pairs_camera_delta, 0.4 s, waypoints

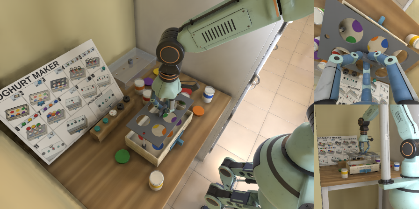R 25 9 684, -5 63 77, -58 61 -54, 12, tips 0 -19 145, 10 5 146, -10 6 146. Base. Camera 1527, 4 -63 -78

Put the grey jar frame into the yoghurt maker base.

position x=+0 y=+5 z=+6 rotation rx=-0.3 ry=+0.6 rz=+0.1 grip=-12 thumb thumb_x=+0 thumb_y=+11 thumb_z=-5 index index_x=-20 index_y=-7 index_z=-12 middle middle_x=+20 middle_y=-7 middle_z=-12 | base forward=+0 left=+0 turn_left=+0.0
